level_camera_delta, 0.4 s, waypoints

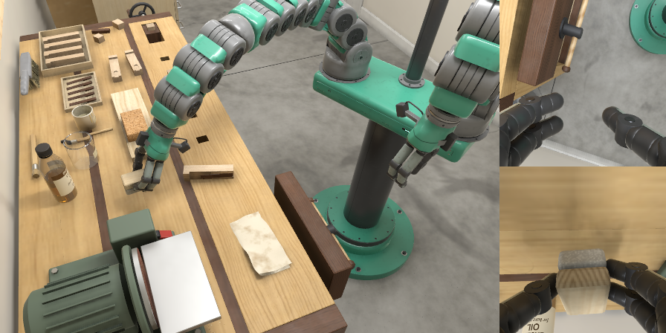R -268 726 657, -48 85 -23, 42 -1 -91, 34, tips 0 -25 145, 12 26 147, -12 26 146. L 325 598 558, -12 99 1, 81 9 58, 34, tips 0 26 145, 12 -25 147, -12 -25 146. Camera 1670, 0 72 69, 100 0 0

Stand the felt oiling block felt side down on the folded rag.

R574479492500449499485t500517494i500486496m500488497 L500500500500500500501t500501500i500500500m500500500
